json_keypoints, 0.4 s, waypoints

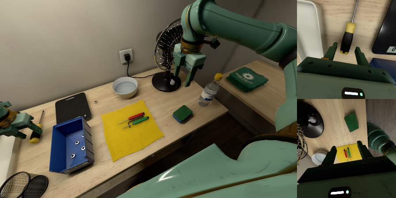R 389 -311 251, 0 0 -100, -100 0 0, 65. L 544 369 43, -1 0 -100, -6 -100 0, 55. Base. Head -25 50. Camera 115 -33 554, 58 -27 -77, -42 -91 0
{"right": {"points": [389.1, -311.0, 371.3, 431.9, -311.2, 251.4, 347.0, -311.3, 251.1]}, "left": {"points": [545.3, 369.2, 163.4, 542.2, 331.2, 43.5, 546.5, 406.5, 43.3]}, "base": [0.0, 0.0, 0.000], "head": [-0.437, 0.871]}

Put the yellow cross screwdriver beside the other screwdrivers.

{"right": {"points": [389.1, -311.2, 371.2, 431.9, -311.3, 251.4, 347.1, -311.5, 251.1]}, "left": {"points": [545.7, 370.6, 141.6, 543.2, 331.8, 21.9, 548.1, 407.6, 21.3]}, "base": [0.0, -0.1, 0.000]}
